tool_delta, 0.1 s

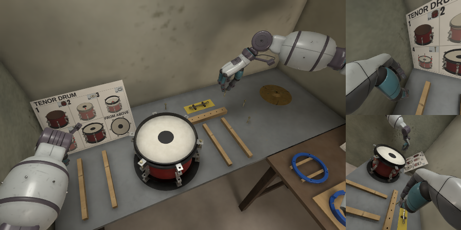R 262 628 737, -6 100 -1, -97 -6 -24, 0, tips 22 43 153, 24 70 155, 9 55 83. L -476 734 396, 0 100 0, 95 0 -31, 32, tips 22 -32 153, 30 -84 155, 6 -84 154. Base. Camera 877, 0 75 66, 100 0 0

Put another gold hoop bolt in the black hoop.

R540541498499501495500t501504499i501496499m500500500 L500500500500500500499t500500500i500499500m500500500 B500500500
